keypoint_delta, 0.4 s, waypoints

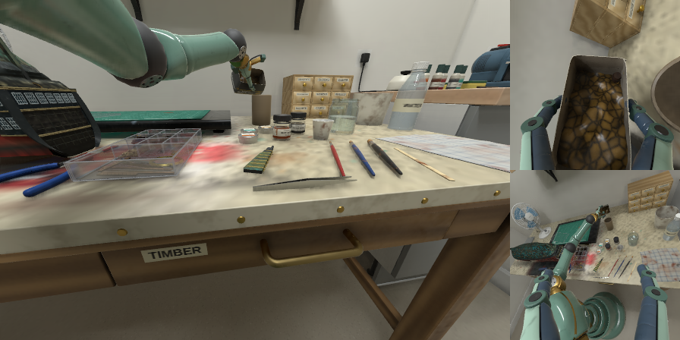R 233 -398 84, -45 57 68, 89 31 33, 83, tips 0 -50 96, 0 49 97. L -12 -58 663, 24 33 91, 19 91 -38, 61, tips 0 37 96, 0 -34 97. Head 36 23. Camera 90, 0 40 92, 100 0 0

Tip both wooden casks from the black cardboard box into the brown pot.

R500501500499497499499498500 L512504520508483504492518496t500463492i500547480
